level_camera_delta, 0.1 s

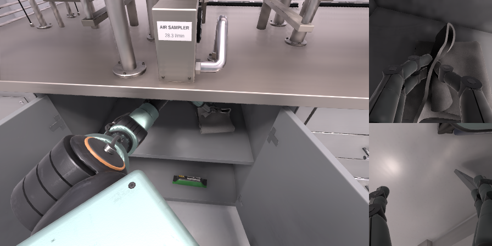R 365 672 -86, 0 100 0, -64 0 76, 126, tips 0 -75 146, 12 74 147, -12 74 147. L 138 559 674, 73 67 10, 14 -1 -99, 0, tips 0 11 147, 12 -6 147, -12 -6 147. Head 50 44. Camera 1021, 0 70 72, 100 0 0

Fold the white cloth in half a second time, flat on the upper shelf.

R500500500 L499513509501500503500t500473484i500520490m500520490
